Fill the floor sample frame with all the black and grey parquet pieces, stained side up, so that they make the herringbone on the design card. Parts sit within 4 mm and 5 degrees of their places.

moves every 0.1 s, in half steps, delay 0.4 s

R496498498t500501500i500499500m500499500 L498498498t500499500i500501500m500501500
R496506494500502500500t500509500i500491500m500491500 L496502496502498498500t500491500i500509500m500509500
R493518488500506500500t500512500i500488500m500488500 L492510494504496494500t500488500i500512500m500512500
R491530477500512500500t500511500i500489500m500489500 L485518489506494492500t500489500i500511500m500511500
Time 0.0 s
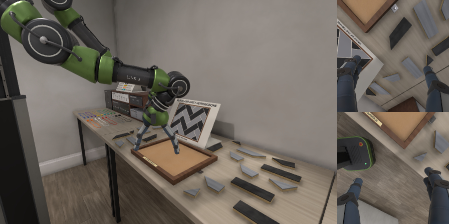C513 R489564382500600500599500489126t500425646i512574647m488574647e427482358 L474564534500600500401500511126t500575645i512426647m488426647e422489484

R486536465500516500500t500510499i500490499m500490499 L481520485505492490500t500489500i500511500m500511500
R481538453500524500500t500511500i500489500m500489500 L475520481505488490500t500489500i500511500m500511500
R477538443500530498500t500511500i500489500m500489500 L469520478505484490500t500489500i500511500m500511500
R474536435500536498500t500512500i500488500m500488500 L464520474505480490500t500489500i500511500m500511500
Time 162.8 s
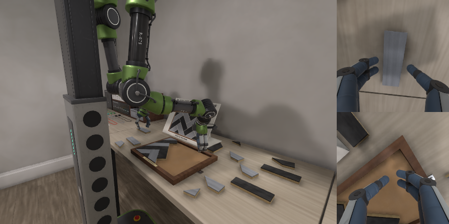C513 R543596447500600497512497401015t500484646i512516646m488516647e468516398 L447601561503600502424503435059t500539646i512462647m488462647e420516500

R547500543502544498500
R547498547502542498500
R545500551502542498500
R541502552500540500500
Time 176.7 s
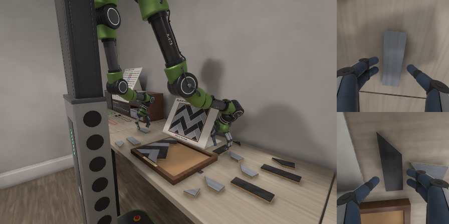C513 R576601467502600497565497424057t500463645i512537647m488537646e514511419 L447601561503600502424503435059t500539646i512462647m488462647e420516500

L498516498
L498508498
L498504498
hold
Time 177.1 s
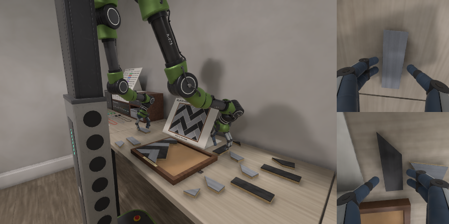C513 R576601467502600497565497424057t500462645i512536646m488537646e514511419 L447604562503600502424503435059t500539646i512462647m488462647e420516501

hold
hold
Lt500495500i500505500m500505500
hold
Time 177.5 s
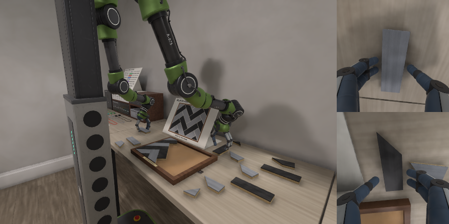C513 R576601467502600497565497424057t500462645i512536646m488537646e514511419 L447606562503600502424503435059t500539646i512462647m488462647e421516502

Lt500495500i500505500m500505500
Lt500494500i500505500m500505500
Lt500494500i500505500m500505500
Lt500494500i500505500m500505500
Lt500499500i500501500m500501500
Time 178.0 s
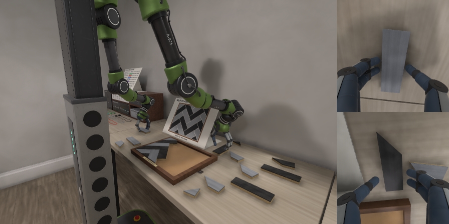C513 R576601467502600497565497424057t500462645i512536646m488537646e514511419 L447606562503600502424503435052t500535646i512466647m488466647e421516502

Lt500496499i500503499m500503499
Lt500492498i500506499m500506499
Lt500490497i500508498m500508498
hold
Lt500490497
hold
Lt500491498
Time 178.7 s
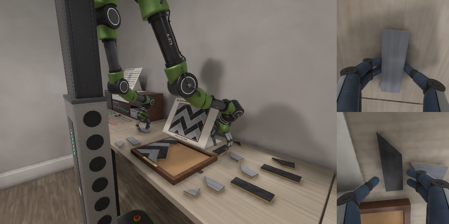C513 R576601467502600497565497424057t500462645i512536646m488537646e514511419 L447606562503600502424503435044t500530646i512469647m488469647e421516502

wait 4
L500498498
hold
hold
L498492498
L498484496
L498472496504500500500
L500462496508500498500
L502456494514502495500
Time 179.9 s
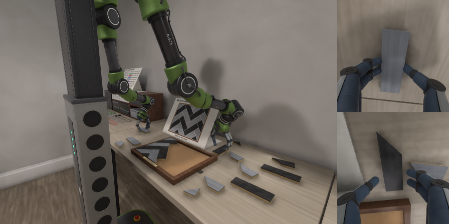C513 R576601467502600497565497424057t500462645i512536646m488537646e514511419 L447606561503600502424503435043t500530645i512469647m488469647e421516502

L504456492516508493500
L505464486512514493500
L509472481506520498500
L513484477500526502500
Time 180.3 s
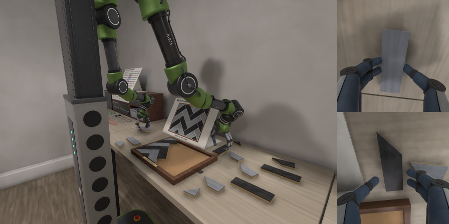C513 R576601467502600497565497424057t500462645i512536646m488537646e514511419 L447602561503600504424505435043t500530645i512469647m488469647e419517499

L516490473496532504500
L518496469494538504500
L518498467494540504500
L518500465494542504500
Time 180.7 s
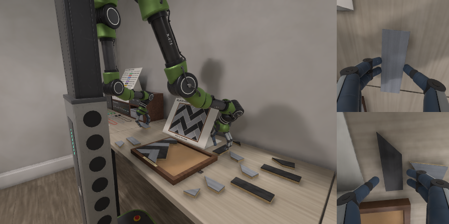C513 R576601466502600497565497424057t500462645i512536646m488537646e514511419 L448596560507599510421512440043t500530645i512469647m488469647e415517492

L520500465494542506500
L522500465492542506500
L522498463494542506500
L522498463496542504500
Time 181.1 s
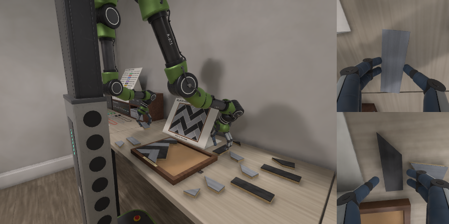C513 R576601467502600497565497424057t500462645i512536646m488537646e514511419 L452594554506600507409508460043t500530645i512469647m488469647e414517490

L520500465498542502500
L520500465498540500500
L520500465498540498500
L522498465500542498500
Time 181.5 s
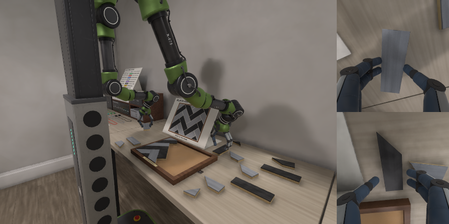C513 R576601466502600497565497424057t500462645i512536646m488537646e514511419 L455595548503600501401503484043t500530645i512469647m488469647e413517489

L520500465500542498500
L520500465500542500500
L522500465500542500500
L522500465500542500500
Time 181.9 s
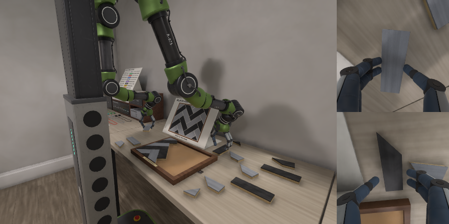C513 R576601466502600497565497424057t500462645i512536646m488537646e514511419 L459595542502600499400502510043t500530645i512469647m488469647e411517487

L520500465500542498500
L520500465500542498500
L520500465500540498500
L520498463500540500500
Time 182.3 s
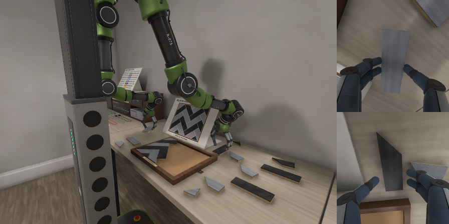C513 R576601466502600497565497424057t500462645i512536646m488537646e514511419 L463595536502600499406502535043t500530645i512469647m488470647e408517486

L520496463500542500500
L520496463498542500500
L520498465498542500500
L520500465498542498500
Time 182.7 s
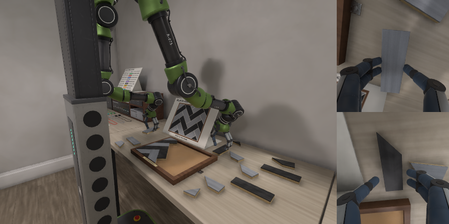C513 R576601466502600497565497424057t500462645i512536646m488537646e514511419 L468595529502600499419502558043t500530645i512469647m488470647e404516486

L520500465500542498500
L520500465500542498500
L520498465500538500500
L513498475500526500500
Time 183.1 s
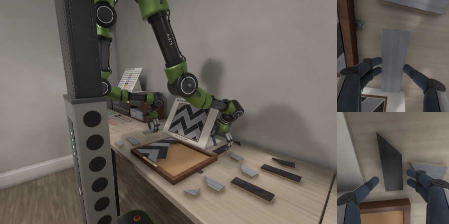C513 R576601466502600497565497424057t500462645i512536646m488537646e514511419 L471595523501600498436502577043t500530645i512469647m488470647e402516487

hold
hold
L500500500
hold
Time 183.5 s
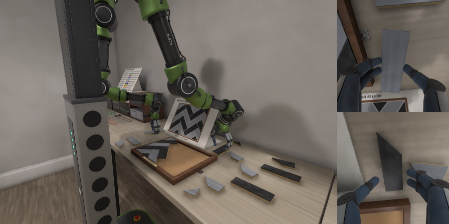C513 R576601466502600497565497424057t500462645i512536646m488537646e514511419 L475595517501600498458503591043t500530645i512469647m488470647e400516488

L500500498500504500500
L507498488500516500500
L515498475500528500500
L520498467500538500500
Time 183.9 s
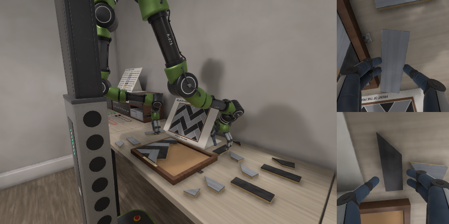C513 R576601466502600497565497424057t500462645i512536646m488537646e514511419 L476595515500600497463502593043t500530645i512469647m488470647e400516488

L522498465500540500500
L522498465498542500500
L520498465498542498500
L520498463498542498500
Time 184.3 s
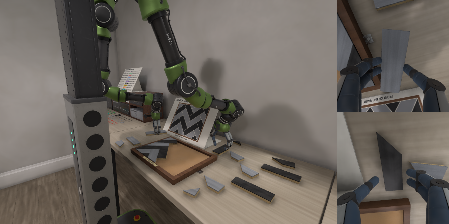C513 R576601466502600497565497424057t500462645i512536646m488537646e514511419 L478595513500600497473502596043t500530645i512469647m488470647e400516489

L518498463500542498500
L518498463500542500500
L518500465500542500500
L518500465500542500500
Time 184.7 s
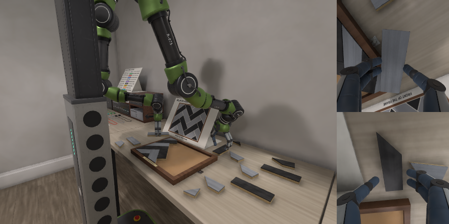C513 R576601466502600497565497424057t500462645i512536646m488537646e514511419 L482595507499600497496503600043t500530645i512469647m488470647e399516490

L520500465498542498500
L520500465498540498500
L522500465498540498500
L522498465500542500500
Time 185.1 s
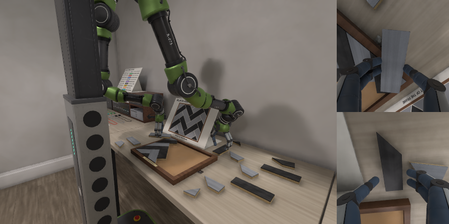C513 R576601466502600497565497424057t500462645i512536646m488537646e514511419 L486595500498600498525503597043t500530645i512469647m488470647e399516491

L522496465500542500500
L520496463500542500500
L520498465498542498500
L520500465498542498500
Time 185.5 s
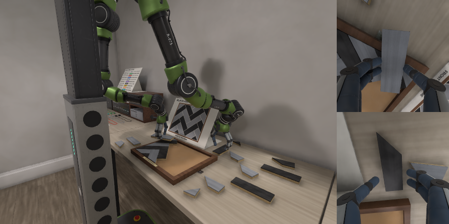C513 R576601466502600497565497424057t500462645i512536646m488537646e514511419 L490595494498600497548503588043t500530645i512469647m488470647e399516492

L520500465500542500500
L520500465500540500500
L522498465498542502500
L522498467496542504500
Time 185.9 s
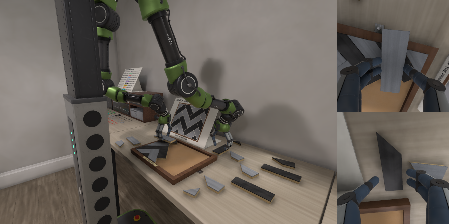C513 R576601466502600497565497424057t500462645i512536646m488537646e514511419 L493595488497600498567503574043t500530645i512469647m488470647e401516493

L524496465494542506500
L522498465494540508500
L524498465495540510500
L522500465495542512500
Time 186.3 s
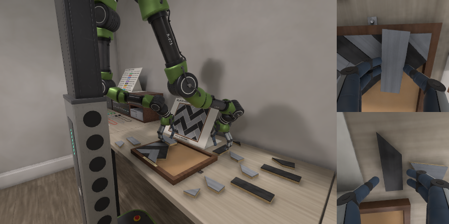C513 R576601466502600497565497424057t500462645i512536646m488537646e514511419 L498595481496600499585504552043t500530645i512469647m488470647e403516493

L524498465495542514500
L520500465497540514500
L520500467497538514500
L516502469499532512500
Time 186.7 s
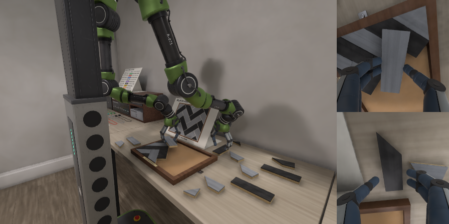C513 R576601466502600497565497424057t500462645i512536646m488537646e514511419 L502595475489599498595511528043t500530645i512469647m488470647e408517492

L515504475499528510500
L509504481498520506500
L505504488500514504500t500492499i500509498m500509498
L500504494
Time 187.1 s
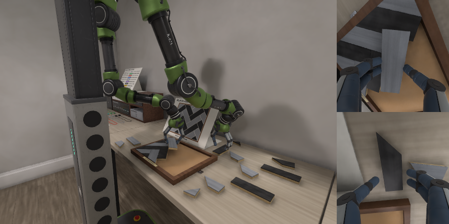C513 R576601466502600497565497424057t500462645i512536646m488537646e514511419 L506595469480598500598520504043t500530645i512470647m488470647e417517490

hold
hold
L498500500498500500500
hold
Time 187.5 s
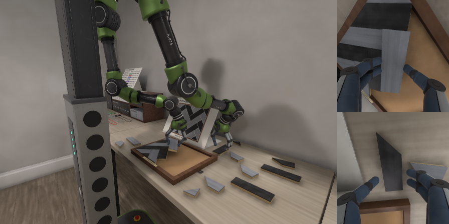C513 R576601466502600497565497424057t500462645i512536646m488537646e514511419 L507596466476597502597524492043t500530645i512470646m488470646e422517488

hold
hold
L496504500
L494508500502500498500
L494518500
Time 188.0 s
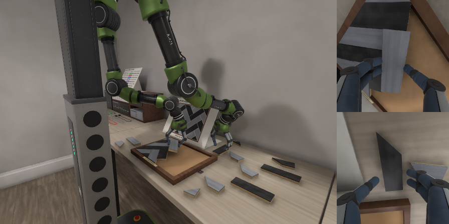C513 R576601466502600497565497424057t500462645i512536646m488537646e514511419 L508597466476597502597524491043t500531646i512470646m488471646e423517488

L496522500
L496520500
L498516502
hold
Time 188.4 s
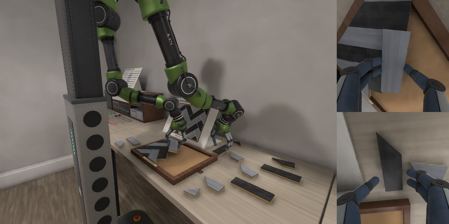C513 R576601466502600497565497424057t500462645i512536646m488537646e514511419 L507598466476597502597524491043t500531646i512471646m488471646e423517488

hold
hold
hold
hold
